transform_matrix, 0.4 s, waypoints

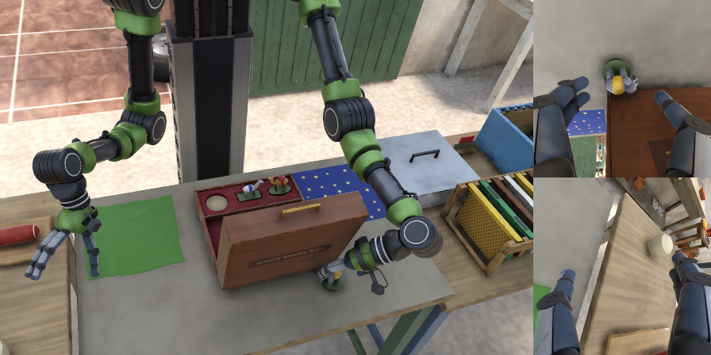R 499 -469 114, 68 -36 -64, 26 -70 66, 126, tips 0 -75 146, 12 74 147, -12 74 147. L 648 142 87, -34 -13 -93, -1 -99 14, 89, tips 0 54 146, 12 -52 147, -12 -52 147. Base. Camera 1124 -291 985, -65 28 -71, 32 94 9
right matrix: 0.688 0.258 0.678 0.499 0.615 -0.703 -0.356 -0.469 0.385 0.662 -0.643 0.114; gripper: 0.126; thumb: 0.000 -0.075 0.146; index: 0.012 0.074 0.147; middle: -0.012 0.074 0.147
left matrix: 0.940 -0.013 -0.340 0.648 -0.061 -0.989 -0.132 0.142 -0.335 0.145 -0.931 0.087; gripper: 0.089; thumb: 0.000 0.054 0.146; index: 0.012 -0.052 0.147; middle: -0.012 -0.052 0.147
base: 0.000 0.000 0.000

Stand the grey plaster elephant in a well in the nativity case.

right matrix: 0.688 0.259 0.678 0.499 0.615 -0.704 -0.355 -0.469 0.385 0.662 -0.643 0.114
left matrix: 0.940 -0.013 -0.340 0.642 -0.061 -0.989 -0.131 0.142 -0.334 0.144 -0.931 0.077; thumb: 0.000 0.053 0.145
